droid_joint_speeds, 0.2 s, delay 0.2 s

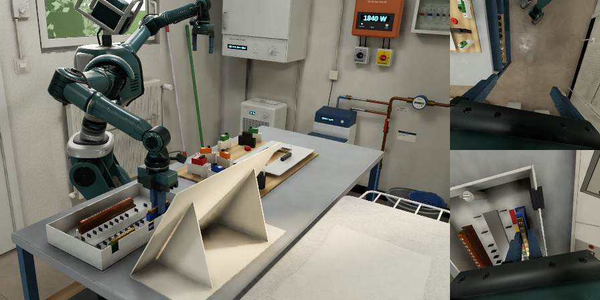R joints 62 111 -88 89 -79 66 -72, 213 -656 57, 0 0 -100, 74 -67 0, 13. L joints 139 51 -114 81 -63 110 -117, 447 343 392, 0 0 -100, -57 82 0, 110. Torso joints 424. Base. Camera 210 -1740 624, 16 93 -34, 99 -16 4

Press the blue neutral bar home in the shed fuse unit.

[-0.03, -0.05, -0.10, -0.03, 0.01, -0.12, -0.01, 0.96, 0.00, 0.00, 0.00, 0.00, 0.00, 0.00, 0.00, 0.00, 0.000, 0.000, 0.000, 0.00]
